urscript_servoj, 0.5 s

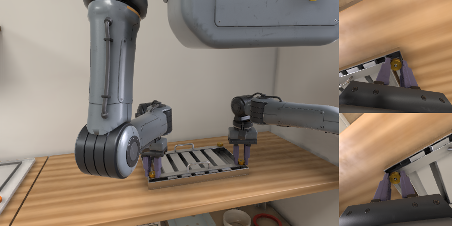R joints -19 8 -21 111 3 -91 36, 296 -148 49, 0 0 -100, 30 95 0, 26. L joints -20 10 -25 113 41 -90 -42, 284 181 49, 1 0 -100, 48 88 0, 26. Torso joints 728. Base. Camera -473 260 458, 95 -18 -26, -19 -98 -3
servoj([-0.3290, 0.1376, -0.3687, 1.9427, 0.0587, -1.5848, 0.6350]) # right
rq_move(186) # right
servoj([-0.3422, 0.1763, -0.4447, 1.9644, 0.7175, -1.5767, -0.7386]) # left
rq_move(185) # left
set_torso([0.728])
set_base([0.000, 0.000, 0.0000])

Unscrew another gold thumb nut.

servoj([-0.3367, 0.0741, -0.2319, 1.9364, -0.4129, -1.5924, -0.1393]) # right
rq_move(214) # right
servoj([-0.2537, 0.2190, -0.5793, 1.9184, 1.1536, -1.6160, 0.0622]) # left
rq_move(213) # left
set_base([0.000, 0.000, -0.0001])
